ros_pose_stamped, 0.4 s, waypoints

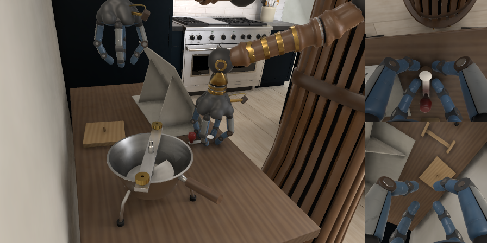R 620 -303 278, 0 0 -100, 95 -32 0, 50, tips 0 -35 179, 34 0 179, 0 35 179, -34 0 179. L 361 -131 19, -1 -6 -100, -57 82 -4, 42, tips 0 30 178, 31 0 179, 0 -31 179, -31 0 178. Camera 841 540 508, -42 -78 -47, -89 45 6
right_pose: {position: {x: 0.6201, y: -0.3028, z: 0.2776}, orientation: {x: -0.813, y: -0.583, z: 0.001, w: 0.002}}
right_gripper: {position: 0.0499}
right_thumb: {thumb_x: 0.0000, thumb_y: -0.0348, thumb_z: 0.1786}
right_index: {index_x: 0.0344, index_y: 0.0002, index_z: 0.1789}
right_middle: {middle_x: 0.0004, middle_y: 0.0347, middle_z: 0.1787}
right_ring: {ring_x: -0.0345, ring_y: -0.0001, ring_z: 0.1789}
left_pose: {position: {x: 0.3607, y: -0.1312, z: 0.0192}, orientation: {x: 0.299, y: -0.954, z: 0.025, w: 0.015}}
left_gripper: {position: 0.0416}
left_thumb: {thumb_x: 0.0000, thumb_y: 0.0304, thumb_z: 0.1783}
left_index: {index_x: 0.0310, index_y: 0.0000, index_z: 0.1788}
left_middle: {middle_x: -0.0001, middle_y: -0.0308, middle_z: 0.1791}
left_ring: {ring_x: -0.0311, ring_y: 0.0002, ring_z: 0.1784}

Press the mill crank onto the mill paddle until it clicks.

right_pose: {position: {x: 0.6203, y: -0.3031, z: 0.2776}, orientation: {x: -0.812, y: -0.583, z: 0.001, w: 0.002}}
right_gripper: {position: 0.0501}
right_thumb: {thumb_x: 0.0000, thumb_y: -0.0357, thumb_z: 0.1787}
right_index: {index_x: 0.0343, index_y: 0.0002, index_z: 0.1789}
right_middle: {middle_x: 0.0002, middle_y: 0.0342, middle_z: 0.1787}
right_ring: {ring_x: -0.0342, ring_y: -0.0001, ring_z: 0.1790}
left_pose: {position: {x: 0.3606, y: -0.1313, z: 0.0186}, orientation: {x: 0.299, y: -0.954, z: 0.026, w: 0.016}}
left_gripper: {position: 0.0271}
left_thumb: {thumb_x: 0.0000, thumb_y: 0.0249, thumb_z: 0.1793}
left_index: {index_x: 0.0233, index_y: 0.0000, index_z: 0.1789}
left_middle: {middle_x: -0.0001, middle_y: -0.0219, middle_z: 0.1791}
left_ring: {ring_x: -0.0238, ring_y: 0.0002, ring_z: 0.1786}
